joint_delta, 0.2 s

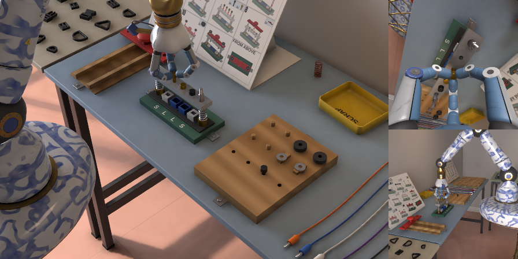R joints -5 29 2 108 -2 42 9, 501 48 107, 1 -1 -100, 100 -1 1, 10, tips 0 -13 132, 11 6 132, -11 6 131. Torso joints 534. Base. Camera -204 -871 988, 47 57 -67, 74 -67 -5

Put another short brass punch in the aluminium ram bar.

R500503500500500497500490t500506497i493495495m507496495 B500500500
